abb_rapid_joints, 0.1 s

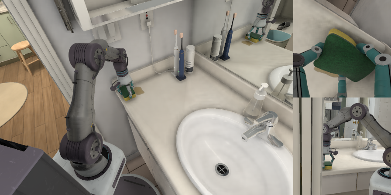R joints -3 37 91 52 -42, 462 25 839, 0 0 -100, 71 71 0, 55, tips 0 -37 124, 28 16 125, -28 16 124. Torso joints 513. Camera -135 -347 1446, 66 29 -69, 29 -95 -12
MoveAbsJ [-3.4,37.0,91.0,51.9,-41.6], vmax, fine, tool0;
g_MoveTo 54.6;
Set_thumb [0.0,-36.8,123.7];
Set_index [28.3,16.3,124.6];
Set_middle [-28.1,16.2,124.4];
Set_torso [513.0];

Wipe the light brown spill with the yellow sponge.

MoveAbsJ [-3.4,37.3,91.3,51.4,-41.6], vmax, fine, tool0;
g_MoveTo 39.4;
Set_thumb [0.0,-33.2,123.2];
Set_index [21.7,13.0,123.4];
Set_middle [-21.5,12.3,122.7];
